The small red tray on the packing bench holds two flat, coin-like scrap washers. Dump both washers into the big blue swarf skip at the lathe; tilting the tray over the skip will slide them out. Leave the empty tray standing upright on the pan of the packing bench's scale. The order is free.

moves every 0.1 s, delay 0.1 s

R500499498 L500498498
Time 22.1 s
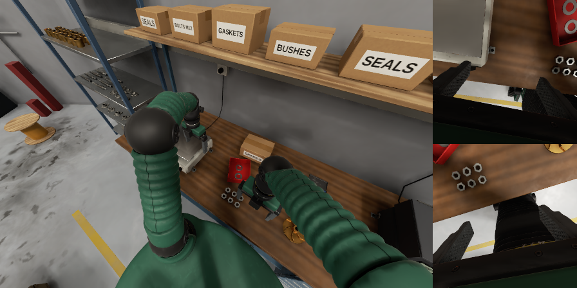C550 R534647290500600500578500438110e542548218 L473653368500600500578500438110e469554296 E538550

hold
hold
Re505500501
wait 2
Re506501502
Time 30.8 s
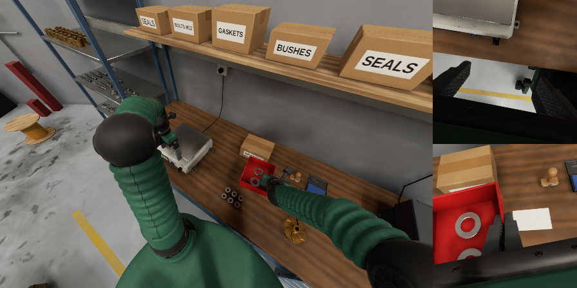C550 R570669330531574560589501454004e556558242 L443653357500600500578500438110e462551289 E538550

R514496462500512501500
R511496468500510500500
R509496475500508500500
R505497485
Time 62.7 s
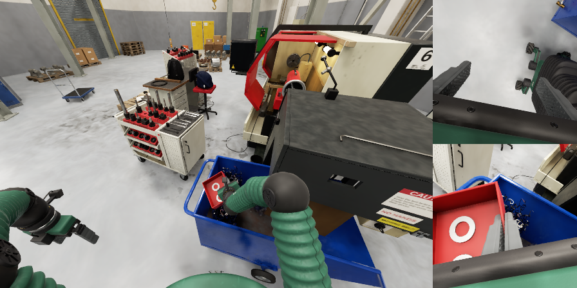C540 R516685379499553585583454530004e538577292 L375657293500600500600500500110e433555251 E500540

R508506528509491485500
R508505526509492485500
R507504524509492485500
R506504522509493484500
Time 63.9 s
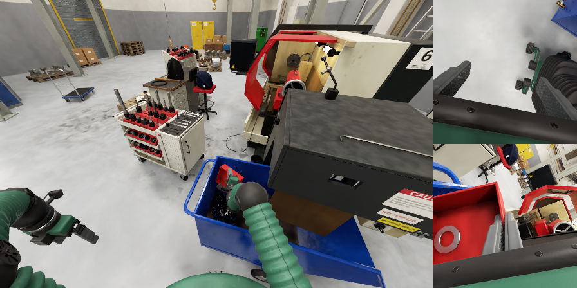C540 R521691404499518598521404518004e527606305 L375657292500600500600500500110e433555251 E500540

R501495499509498483500
R501495499509499483500
R501495499509499483500e482520497
R501496498509500483500e484521497
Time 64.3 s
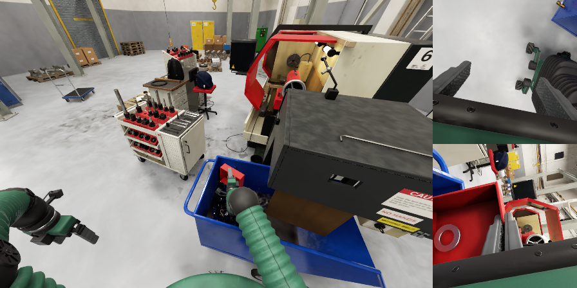C540 R522690404499506600495400506004e522613305 L375657292500600500600500500110e433555251 E500540

R500496498509500483500e493520500
R501496498508501483500e498519502
R502495499509501483500e501517502
R501495498509502483500e500520502
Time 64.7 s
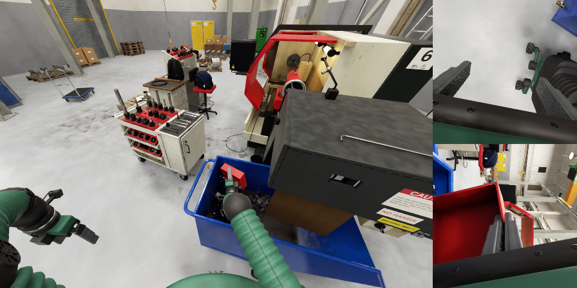C540 R522689404500493600470405493004e518621305 L375656292500600500600500500110e433555251 E500540

R501497498508502483500e501520502
R501497498508502484500
R502497498507503486500
R500496498507503488500e501516500
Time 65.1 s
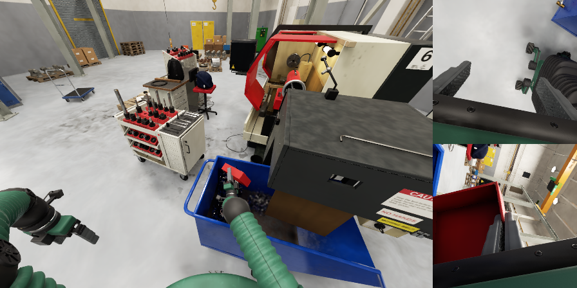C540 R522688404500481598448416484004e518629306 L375657292500600500600500500110e433555251 E500540

R501496498505502490500e504512502
R502497498504502492500
R501497499
hold
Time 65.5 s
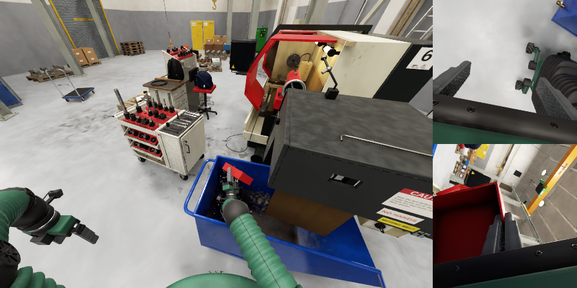C540 R522687404500474597437425480004e518633305 L375656292500600500600500500110e433554250 E500540

hold
R501498498500500499500
hold
hold
R501498499498498504500
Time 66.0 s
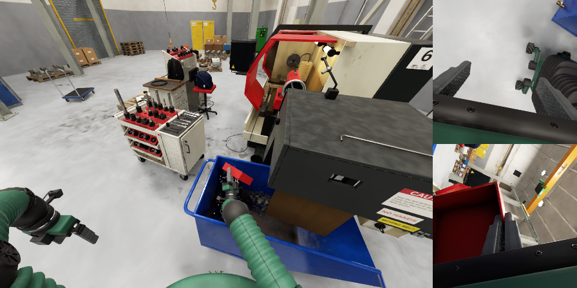C540 R522687404500475597436426481004e518633305 L375656292500600500600500500110e433554251 E500540

R501499500496497509500
R501499500494497513500e500485500
R501500499492497515500
R501499499492497516500e498483499
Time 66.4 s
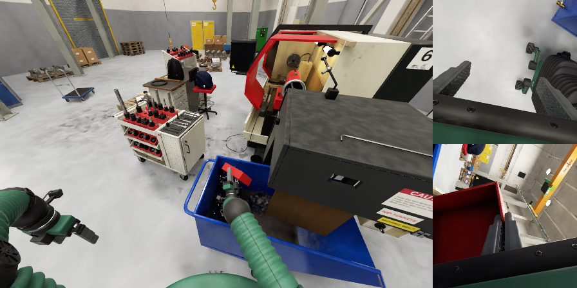C540 R522688404500480598446417483004e518630306 L375656292500600500600500500110e433554251 E500540

R501500499492498516500
R500500499492499516500e498484498
R501499499492499516500e498485498
R501499499492499516500
